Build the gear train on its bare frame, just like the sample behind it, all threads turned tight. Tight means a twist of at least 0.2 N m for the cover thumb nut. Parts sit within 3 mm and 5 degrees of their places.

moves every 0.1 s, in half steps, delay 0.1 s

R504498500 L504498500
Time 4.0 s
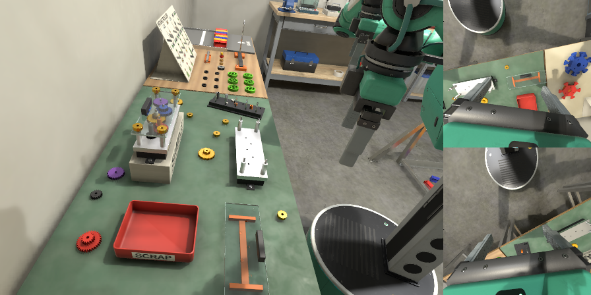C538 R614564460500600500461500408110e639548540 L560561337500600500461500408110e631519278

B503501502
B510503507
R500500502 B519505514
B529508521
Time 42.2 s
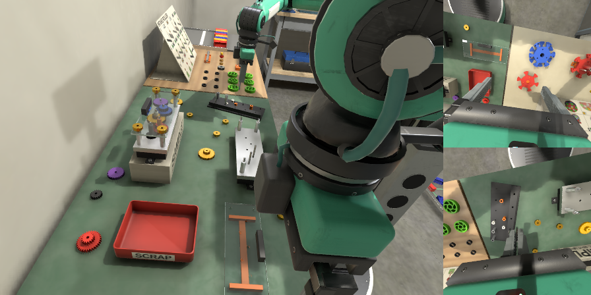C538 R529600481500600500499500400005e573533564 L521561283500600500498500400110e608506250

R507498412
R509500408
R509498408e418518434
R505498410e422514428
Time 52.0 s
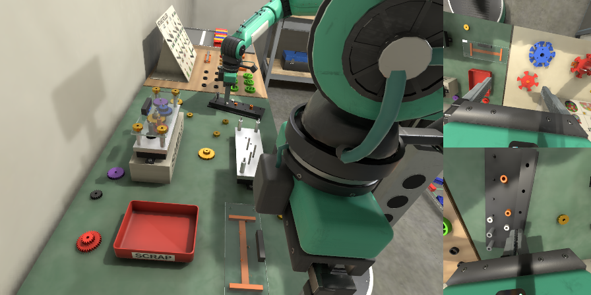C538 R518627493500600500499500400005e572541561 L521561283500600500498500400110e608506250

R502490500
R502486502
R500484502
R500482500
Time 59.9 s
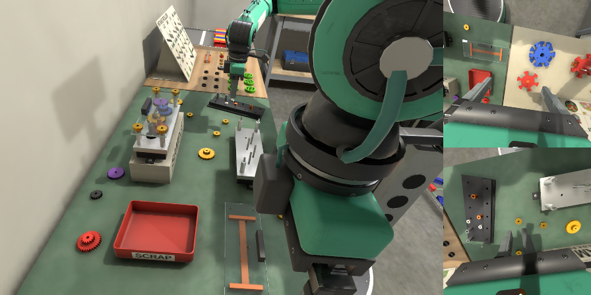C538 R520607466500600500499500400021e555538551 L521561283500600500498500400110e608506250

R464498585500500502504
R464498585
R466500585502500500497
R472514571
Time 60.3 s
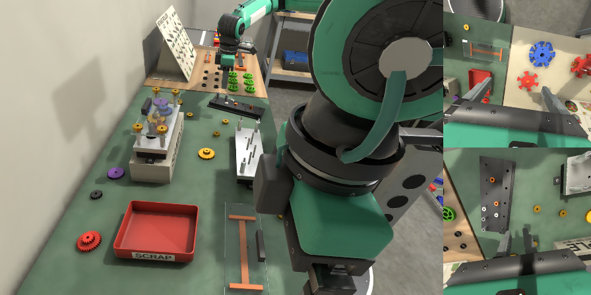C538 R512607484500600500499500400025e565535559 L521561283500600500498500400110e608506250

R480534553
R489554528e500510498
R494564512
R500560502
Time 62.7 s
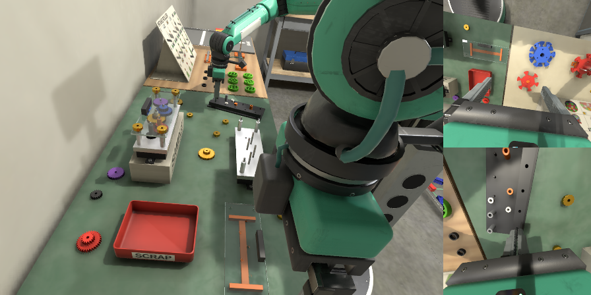C538 R506625496500600501499501400005e568539559 L521561283500600500498500400110e608506250

R502474500
R504470500
R504464500
R502448500e502476506
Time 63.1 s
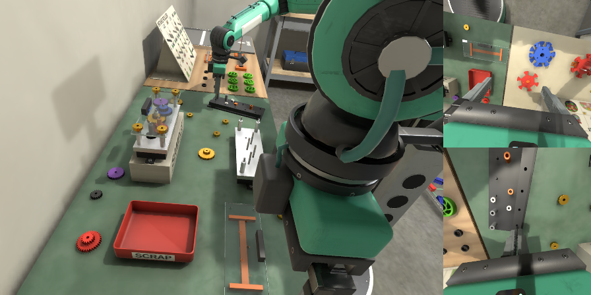C538 R507620496500600501499501400005e568538560 L521561283500600500498500400110e608506250

R502434500
R506428496
R512430486
R515444466
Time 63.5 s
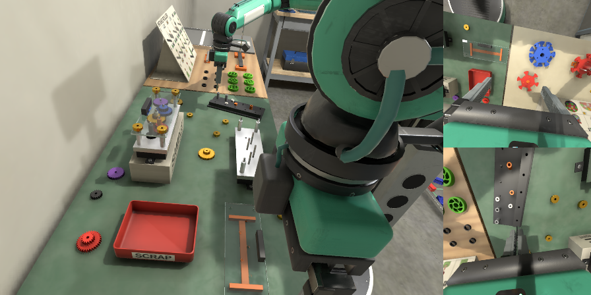C538 R507608496500600501499501400005e570533562 L521561283500600500498500400110e608506250

R520464447
R528482431
R532492423e457504475
R534500419e451506469
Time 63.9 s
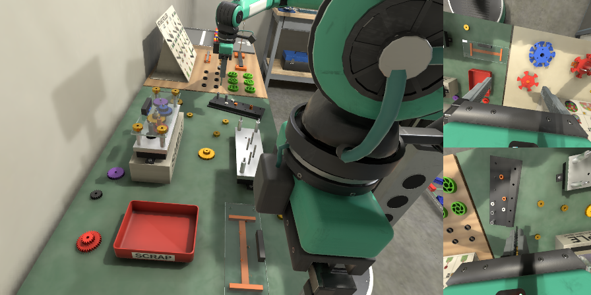C538 R511599485500600501499501400005e566532560 L521561283500600500498500400110e608506250

R534500417
R534500417
R532498417
R534500415498500500500
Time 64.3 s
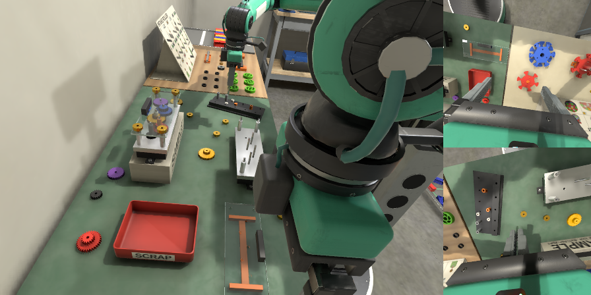C538 R518599468500600501499501400005e555534552 L521561283500600500498500400110e608506250

R535502413
R536500415e442514438
R536500415e442512434
R538500417e446516430
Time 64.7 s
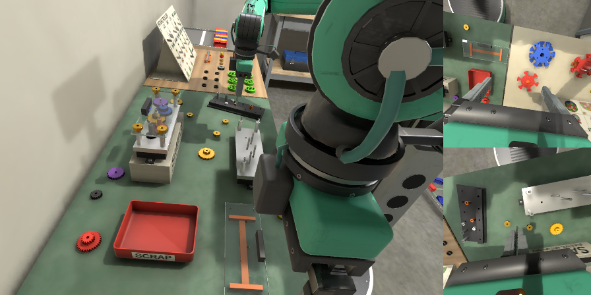C538 R525599449500600501499501400005e543538540 L521561283500600500498500400110e608506250

R538506421e452522427
R528516435
R521530451
R513546472
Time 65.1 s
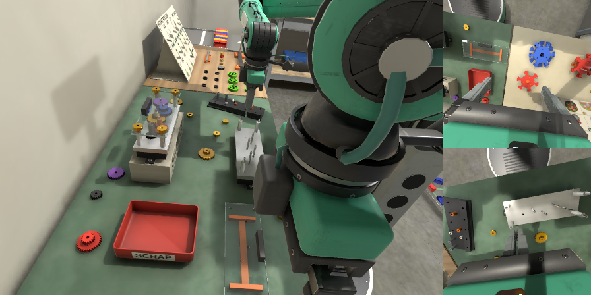C538 R532601433500600501499501400005e533542525 L521561283500600500498500400110e608506250

R506556488
R502556498
R502548502
R502536504
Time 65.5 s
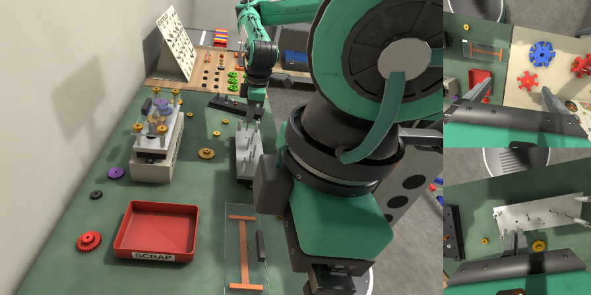C538 R533612428500600500499500400005e532549521 L521561283500600500498500400110e608506250

R502524504
R504512502
hold
R502498502
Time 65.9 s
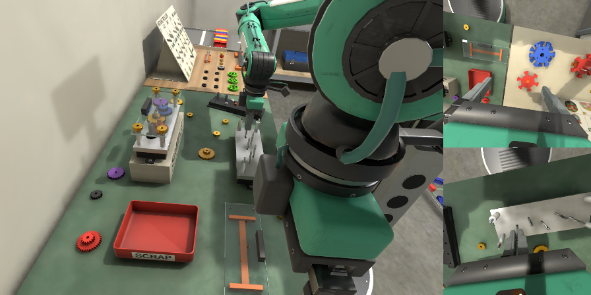C538 R534618429500600500499500400005e534552521 L521561283500600500498500400110e608506250

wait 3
R504498502
R506496502
R506496502
R504498502
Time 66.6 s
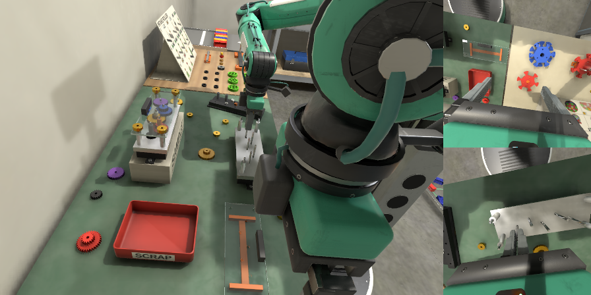C538 R534618429500600500499500400005e534552521 L521561283500600500498500400110e608506250

R504504502e496496498
R504508502
R504508502
R504510502
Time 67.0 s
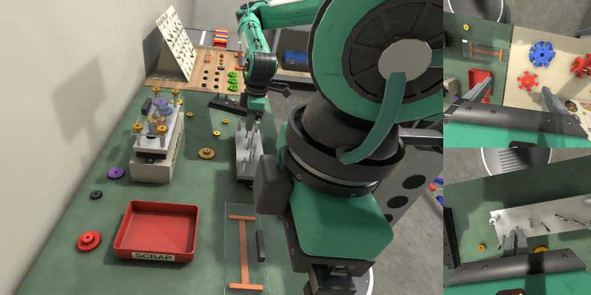C538 R534619429500600500499500400005e533552521 L521561283500600500498500400110e608506250

R506510504
R506510504
R506510504
R504510504
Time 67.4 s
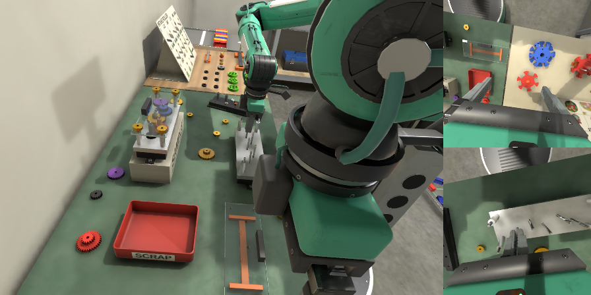C538 R534621429499600500499500400005e534553521 L521561283500600500498500400110e608506250

hold
hold
hold
R506502504500500498515
hold
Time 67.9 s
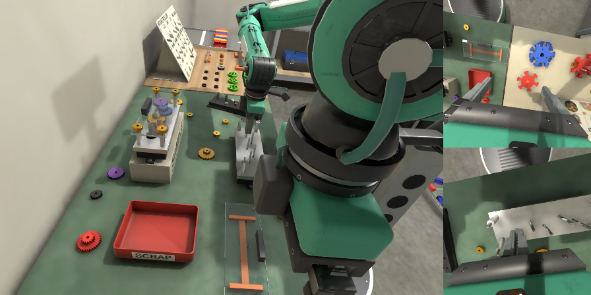C538 R534622429500600500499500400005e534553521 L521561283500600500498500400110e608506250

hold
hold
hold
hold
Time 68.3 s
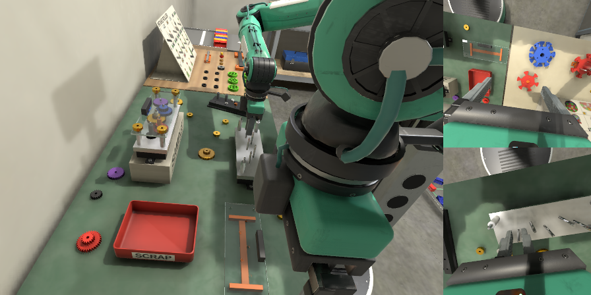C538 R535622429500600500499500400020e534554521 L521561283500600500498500400110e608506250

R502484502
R504466502
R504450504
R502442510
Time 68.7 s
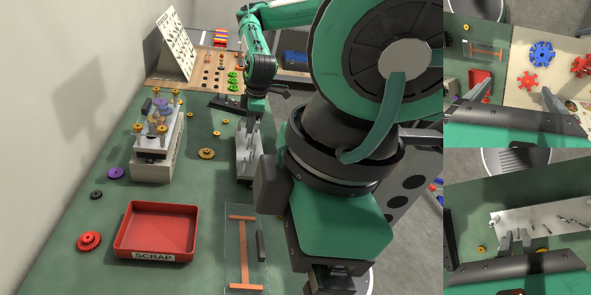C538 R535619429500600500499500400020e534552521 L521561283500600500498500400110e608506250

R499450526500502502500
R497462546500506500505
R498482570500508500500e536472563
R499496586500508500497
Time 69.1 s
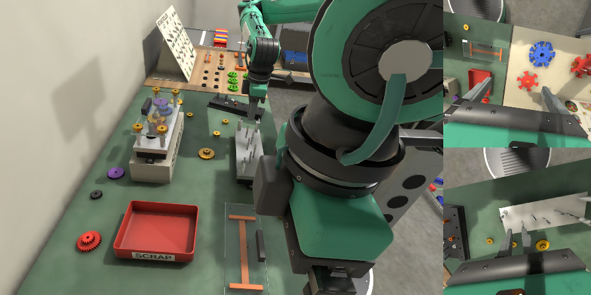C538 R535609434500600500497500400025e535547527 L521561283500600500498500400110e608506250

R497502592500510500500
R495502590500510500500
R491502590502510500500
R491504592502510500500
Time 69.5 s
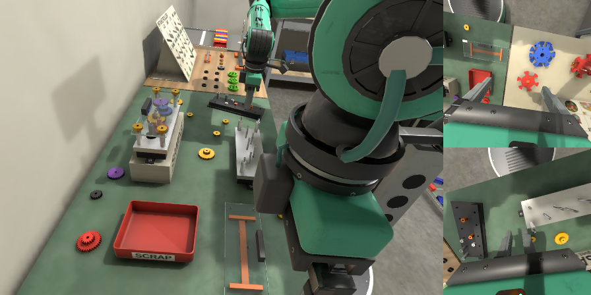C538 R533609452500600499490499400022e548542544 L521561283500600500498500400110e608506250

R493506592500510500500e572474562
R495506590500510500505
R495506590500510500500
R495506590500510500500
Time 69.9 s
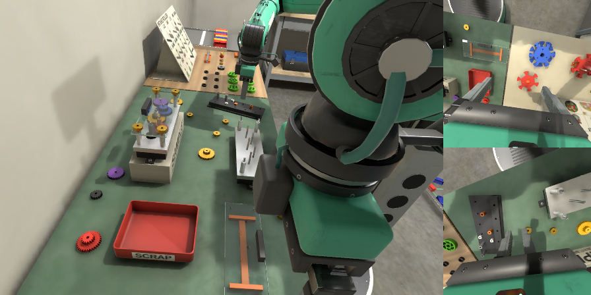C538 R531610469500600500484500401022e563537557 L521561283500600500498500400110e608506250

R495506592500510500500
R495504592502510500500
R495504592500510500500
R495508588500510500503
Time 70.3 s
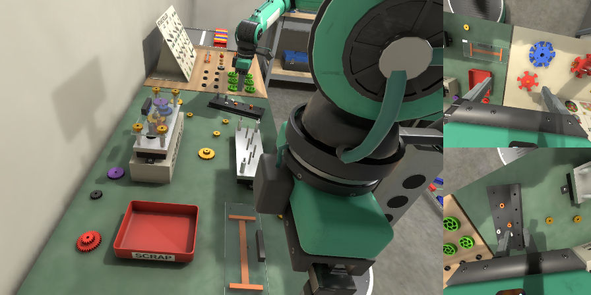C538 R529611491500600500476500403027e579533566 L521561283500600500498500400110e608506250

R496520572500508502500
R496536554502506502496
R495552530e496504498
R496560512
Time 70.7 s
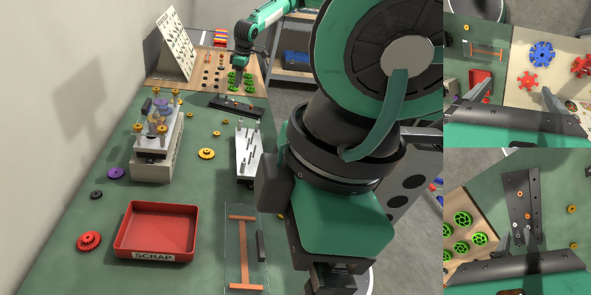C538 R528616506500600500470500405026e589531570 L521561283500600500498500400110e608506250

R498554502500500500500
R500546500
R500534500
R502524502
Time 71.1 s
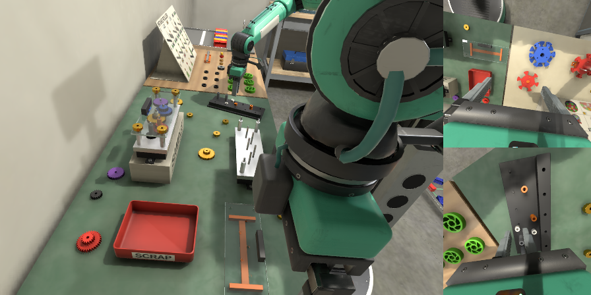C538 R527628508500600500470500405026e586534568 L521561283500600500498500400110e608506250

R502512502
hold
hold
hold
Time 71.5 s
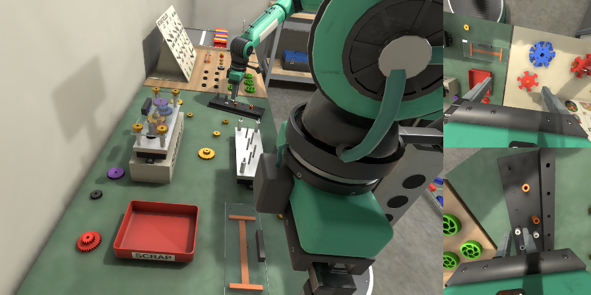C538 R527631508500600500469500405026e585536568 L521561283500600500498500400110e608506250

R500506500500500500503
R498514500
R498518500500500500495
R500518500
R502514500
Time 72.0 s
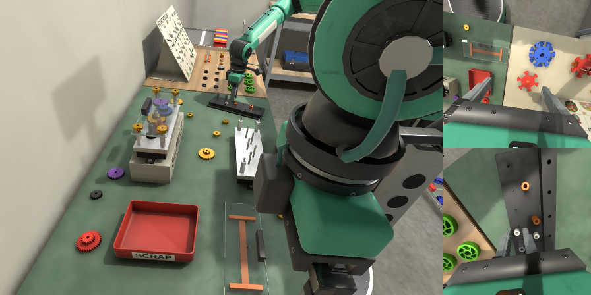C538 R526634508500600500470500405024e584537567 L521561283500600500498500400110e608506250

R502510500
R502504500
hold
hold
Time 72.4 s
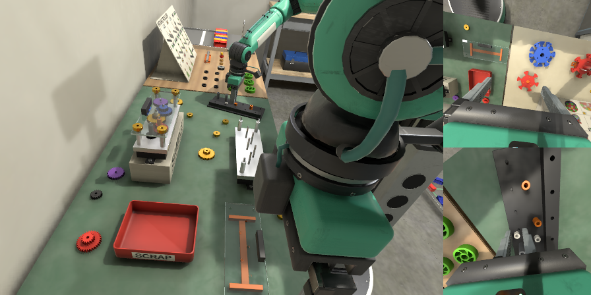C538 R526636508500600500469500405024e583538567 L521561283500600500498500400110e608506250

R502498500500500502476
hold
R502498500500500500500
hold
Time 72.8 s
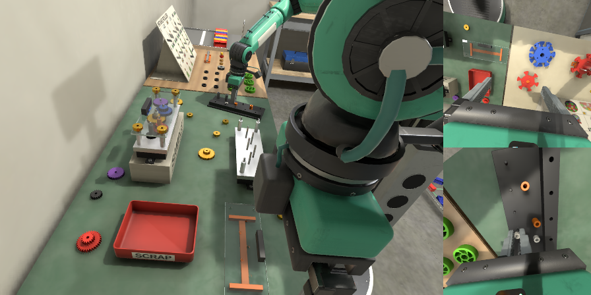C538 R526636508500600500469500405013e584538567 L521561283500600500498500400110e608506250

hold
hold
R500496500
R500492500
R500488500
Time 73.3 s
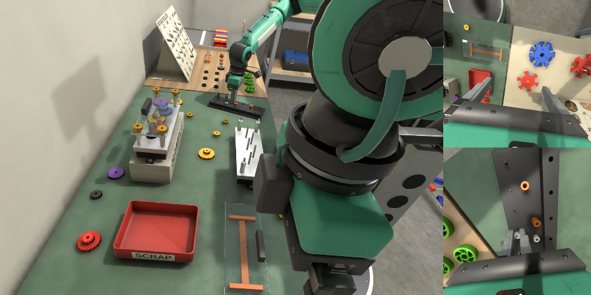C538 R526636508500600500469500405012e584538567 L521561283500600500498500400110e608506250

R502486500
R502480502
R502474502
R502468500
